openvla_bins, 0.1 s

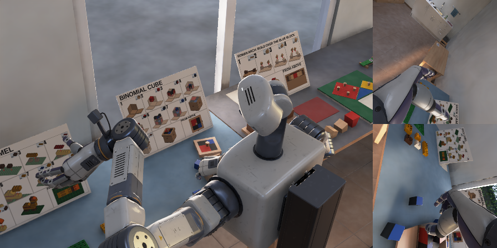R 85 212 1918, 2 45 89, -100 -5 4, 35, tips 15 12 124, 15 82 126, 6 44 74, -10 40 66, -21 39 60. L -339 87 1264, -77 -9 63, 44 -79 43, 96, tips 15 12 123, 21 -106 124, 4 -106 125, -13 -107 122, -28 -104 102. Base. Camera 2225, 1 -78 -63

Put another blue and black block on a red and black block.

125 131 127 134 118 120 95 128 128 128 128 128 128 128 128 128 128 128 128 128 128 128 128 128 128 128 128 128 255 128 128 128 128 128 128 128 128 128 128 128 128 128 128 128 128 128 128
